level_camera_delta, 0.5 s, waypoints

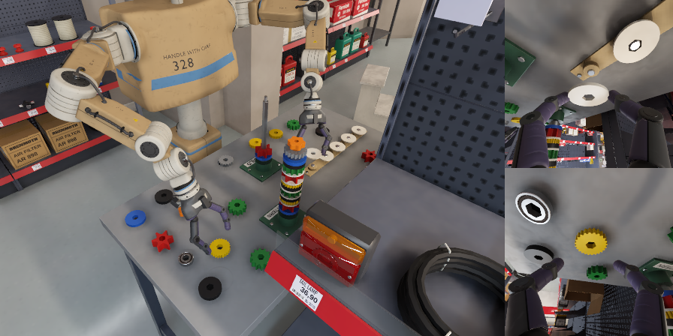R -89 697 537, 43 87 -25, 50 0 87, 74, tips 0 -46 146, 0 45 147. L 216 678 888, 6 87 -49, 99 0 13, 55, tips 0 36 146, 0 -36 147. Base. Camera 754, 0 65 76, 100 -1 0

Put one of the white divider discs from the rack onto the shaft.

R499500499500500500499t500500500 L438319499500488500485t500490498i500514498
